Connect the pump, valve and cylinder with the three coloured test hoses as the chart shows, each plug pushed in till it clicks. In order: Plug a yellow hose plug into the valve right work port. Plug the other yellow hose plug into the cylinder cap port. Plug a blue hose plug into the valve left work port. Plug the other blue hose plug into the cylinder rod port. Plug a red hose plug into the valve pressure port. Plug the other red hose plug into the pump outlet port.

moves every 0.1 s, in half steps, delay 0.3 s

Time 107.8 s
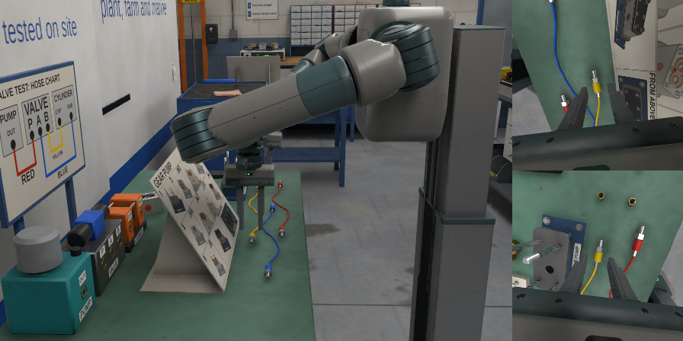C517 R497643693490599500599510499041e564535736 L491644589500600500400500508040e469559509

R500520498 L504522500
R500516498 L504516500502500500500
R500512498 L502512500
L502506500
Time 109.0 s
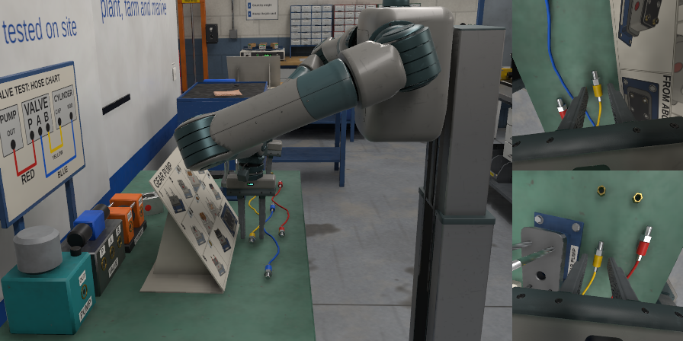C517 R496650692489599500599511500041e562538735 L492650589500600501400500508040e470563509

R500498498
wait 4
R504488498 L502490498
R506474498 L504476498
R510454497500498498500 L506454498
R514438493 L506436498500502500500
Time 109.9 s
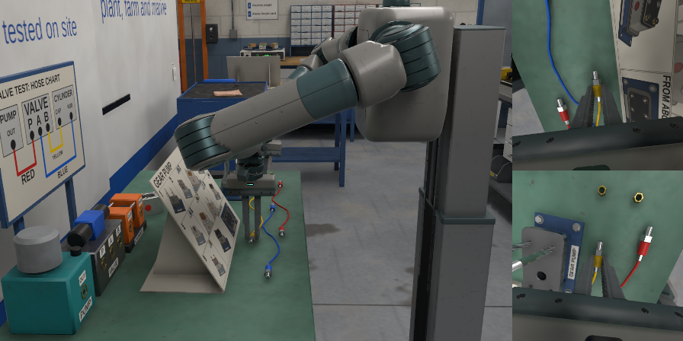C517 R496650692489599500599511500015e562538735 L492650589500600501400500508015e470563509

R519422487500496496500 L506420500500504500500
R519414483500494496500 L506412498500506500500
R515408479500492496500 L506406500500508500500
R513408477500492496500 L506408498500510500500e482436507
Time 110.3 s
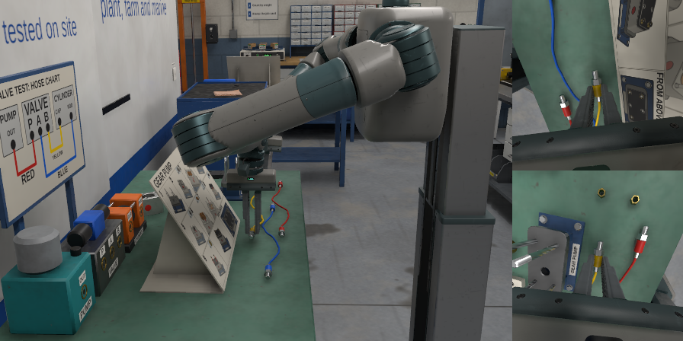C517 R497645692490599500599510501015e564536736 L492645589500600501400500508015e469560509

R509410474500490496500 L504410498500510500500
R506414472500490496500 L502412498500512500500
R500416468500488496500e490484501 L502414494500514500500
R498420462500486496500 L501418490498516500500
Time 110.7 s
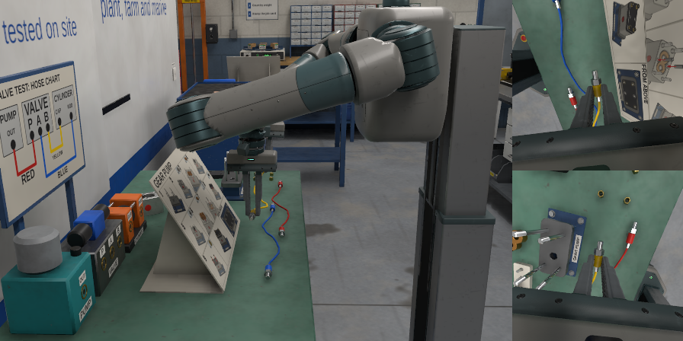C517 R499633690491600500600509504015e568532737 L493633589500600501401499511015e467552509

R493422454500482496500 L499420484500520500500
R491424447500478496500 L495422478500522498500
R487424441500474496500 L494424472500526498500
R485426437500472494500 L490426469500528500500
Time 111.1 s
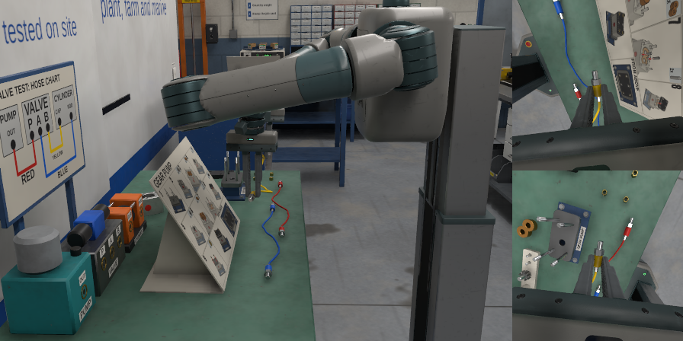C517 R500618685493600500599507510015e568529737 L493618589499600501402499519015e464542509

R484426433502470494500 L490428465500532500500
R482428427502468496500e413502483 L488430465500532500500
R480430425502466496500 L488432461500534500500
R478432421502464496500 L486434461500536500500
